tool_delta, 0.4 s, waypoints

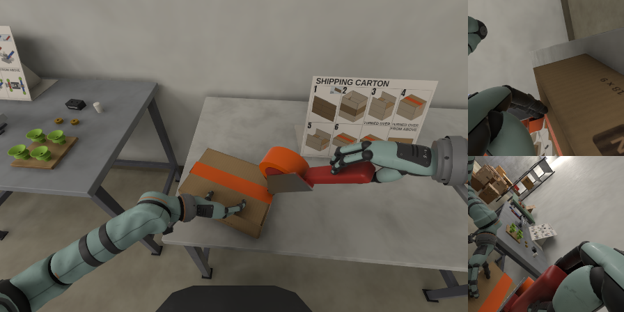R 189 286 199, -40 89 23, -81 -46 36, 16, tips 10 23 104, 14 52 105, 2 52 105. L -23 507 267, 36 56 74, -92 7 39, 81, tips 10 7 103, 17 -83 106, 3 -90 105. Base. Head 0 45. Camera 620, 0 76 64, 100 0 0

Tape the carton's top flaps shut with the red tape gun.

R498479498475500501486t505531487i503478490m501491496 L505503505498501502485t506499500i507510502m499500500 B500500500
